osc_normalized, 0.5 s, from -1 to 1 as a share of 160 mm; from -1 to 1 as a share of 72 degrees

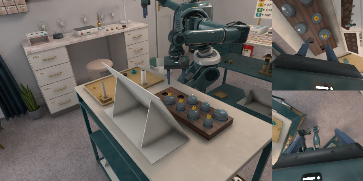R 389 -235 337, 0 0 -100, 0 -100 0, 110. L 157 609 145, 0 0 -100, 100 2 0, 54. Base. Camera 185 1397 558, 18 -85 -50, -98 -16 -9

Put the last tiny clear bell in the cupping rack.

[0.000, 0.000, 0.000, 0.000, 0.000, 0.000, -1.00, 0.623, -0.345, -0.092, 0.001, 0.004, 0.008, 0.02, 0.000, 0.000, 0.000]
